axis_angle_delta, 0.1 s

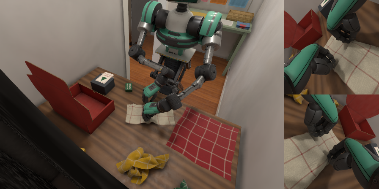R 511 59 41, 1 -1 -100, 83 -55 1, 0, tips 15 45 122, 22 55 125, 4 50 124, -13 49 122, -27 51 109. L 600 113 45, 1 0 -100, -8 100 0, 0, tips 17 -49 121, 21 -58 124, 4 -47 124, -13 -51 122, -28 -53 109. Base. Camera 1049 300 694, -62 -34 -70, -51 86 4

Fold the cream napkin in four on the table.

right position: 0.1 0.0 -1.0; rotation: 0.44 -0.89 0.16 0.1; gripper: 0.1; thumb: 0.2 0.9 -0.4; index: -0.1 -1.0 -0.4; middle: 0.0 0.0 0.0; ring: 0.0 0.1 0.0; little: 0.0 0.0 0.0
left position: -0.1 -0.1 -0.8; thumb: 0.0 -0.8 -0.3; index: 0.0 0.6 -0.2; middle: 0.0 0.1 -0.1; ring: 0.0 0.0 0.0; little: 0.0 0.1 0.0
base: 0.0 0.0 0.0
